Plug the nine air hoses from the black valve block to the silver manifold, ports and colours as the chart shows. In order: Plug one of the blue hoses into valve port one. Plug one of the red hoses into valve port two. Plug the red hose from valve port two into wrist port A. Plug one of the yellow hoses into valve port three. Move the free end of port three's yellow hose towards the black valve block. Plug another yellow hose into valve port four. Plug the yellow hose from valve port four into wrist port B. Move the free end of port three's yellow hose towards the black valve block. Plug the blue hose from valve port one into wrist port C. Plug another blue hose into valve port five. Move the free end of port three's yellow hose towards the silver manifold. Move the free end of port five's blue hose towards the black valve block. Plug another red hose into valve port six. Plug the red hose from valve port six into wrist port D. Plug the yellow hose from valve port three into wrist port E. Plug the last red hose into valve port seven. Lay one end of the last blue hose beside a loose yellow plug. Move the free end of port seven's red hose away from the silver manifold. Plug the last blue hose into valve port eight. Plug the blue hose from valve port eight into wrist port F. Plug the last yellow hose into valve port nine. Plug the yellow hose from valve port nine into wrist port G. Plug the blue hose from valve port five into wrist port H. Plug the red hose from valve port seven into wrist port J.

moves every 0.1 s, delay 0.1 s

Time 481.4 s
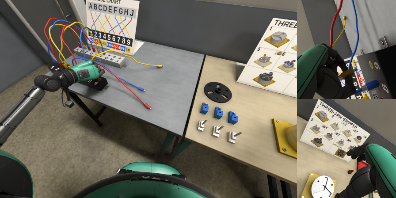C555 R630513283500600500557500582096t515488623i521606624m504606625r487607622l472604602e616507189 L433595361484545588402500483003t521467606i518444608m507455562r490457556l478458551e389577238 E505548

hold
hold
hold
hold
hold
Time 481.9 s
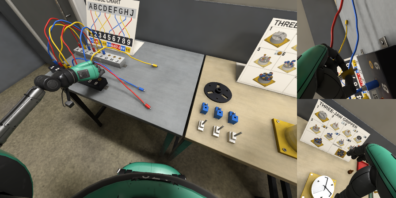C555 R630513283500600500557500582096t515488623i521606624m504606625r487607622l472604602e616507189 L433595361484545588402500483003t521467606i518444608m507455562r490457556l478458551e389577238 E505548

hold
hold
hold
hold
hold
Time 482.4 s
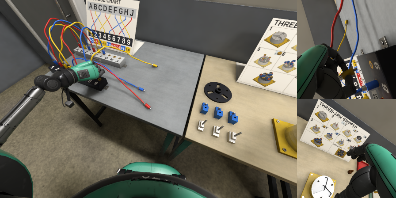C555 R630513283500600500557500582096t515488623i521606624m504606625r487607622l472604602e616507189 L433595361484545588402500483003t521467606i519444608m507455562r490457556l478458551e389577238 E505548

hold
Lt498494496
hold
hold
hold
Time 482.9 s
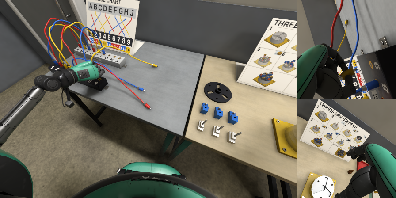C555 R630513283500600500557500582096t515488623i521606624m504606625r487607622l472604602e616507189 L433595361484545588402500483003t520467606i519444608m507455562r490457556l478458551e389577238 E505548

hold
hold
hold
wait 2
L501503500507500503500
L502508500513500505500
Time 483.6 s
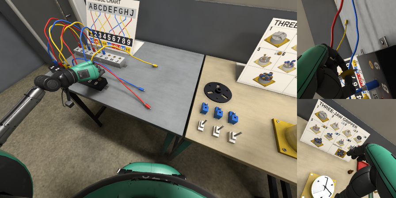C555 R630513283500600500557500582096t515488623i521606624m504606625r487607622l472604602e616507189 L433595361484542589402499483003t520467606i519444608m507455562r490457556l478458551e390577237 E505548

L502514499513500505500t499493495i503513492
L500514500509500504500t499494496i502512493
L500510500505500502500
hold
hold
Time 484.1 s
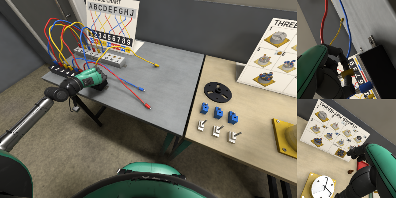C555 R630513283500600500557500582096t515488623i521606624m504606625r487607622l472604602e616507189 L434599361482529594402496482002t518467607i526445608m507455562r490457556l478458551e391579234 E505548

hold
hold
L500500500t504494495i494511493
hold
hold
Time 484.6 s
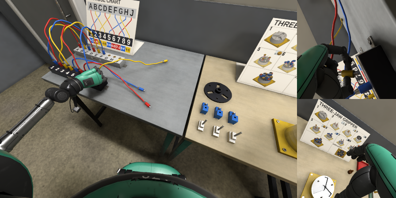C555 R630513283500600500557500582096t515488623i521606624m504606625r487607622l472604602e616507189 L434600361482529594402496482002t517467607i523444608m507455562r490457556l478458551e390579234 E505548

hold
hold
hold
hold
hold
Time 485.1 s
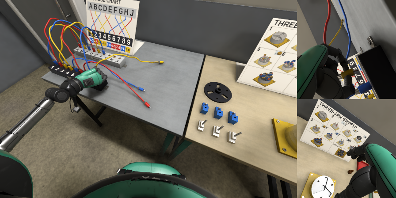C555 R630513283500600500557500582096t515488623i521606624m504606625r487607622l472604602e616507189 L434600361482529594402496482002t519467607i521444609m507455562r490457556l478458551e390579234 E505548

hold
hold
hold
hold
hold
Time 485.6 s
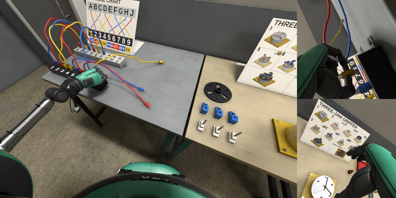C555 R630513283500600500557500582096t515488623i521606624m504606625r487607622l472604602e616507189 L434600361482529594402496482002t519467607i521444609m507455562r490457556l478458551e390579234 E505548

hold
hold
hold
hold
hold
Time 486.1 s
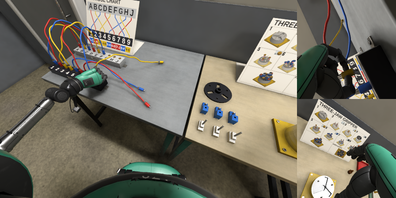C555 R630513283500600500557500582096t515488623i521606624m504606625r487607622l472604602e616507189 L434600361482529594402496482002t519467607i521444609m507455562r490457556l478458551e390579234 E505548

hold
hold
Lt502494495i500512492
hold
hold
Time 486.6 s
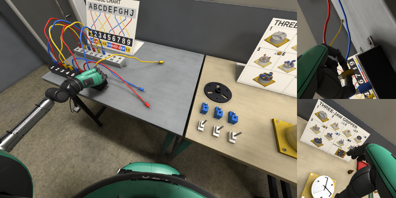C555 R630513283500600500557500582096t515488623i521606624m504606625r487607622l472604602e616507189 L434600361482529594402496482002t522467606i518444608m507455562r490457556l478458551e390579234 E505548

Lt500494496i502511494
hold
hold
hold
hold
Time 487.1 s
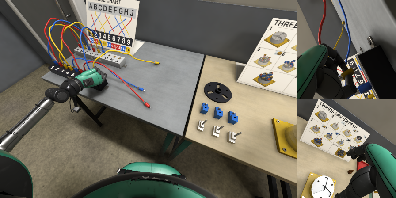C555 R630513283500600500557500582096t515488623i521606624m504606625r487607622l472604602e616507189 L434600361482529594402496482002t522467606i518444609m507455562r490457556l478458551e390579234 E505548

hold
hold
hold
hold
Lt498494496i502511493
